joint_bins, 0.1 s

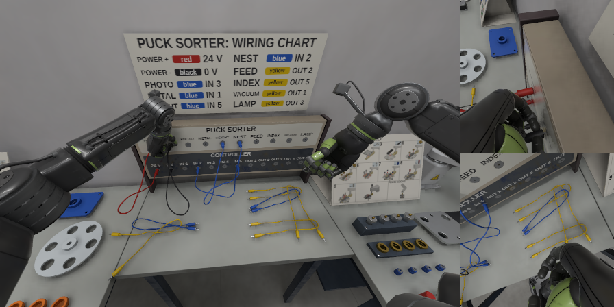R joints 120 90 -95 116 118 -89 106, 350 -298 330, -4 87 -49, 37 -44 -82, 14, tips 17 27 106, 17 67 108, 7 43 74, -10 40 66, -21 40 59. L joints 92 8 -80 58 59 -90 144, 674 41 255, 44 -45 -78, -16 -89 42, 1, tips 16 -35 106, 19 -56 109, 7 -45 63, -10 -43 55, -22 -42 51. Torso joints 474. Base. Head -17 36. Camera 104 -27 609, 77 -24 -59, -29 -96 0

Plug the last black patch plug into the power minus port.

128 128 128 128 128 128 128 37 128 128 128 128 128 128 128 128 128 128 128 128 128 128 128 128 128 128 126 128 128 127 0 128 128 128 128 128 128 128 128 128 128 128 128 128 128 128 128 128 128 128 128 128
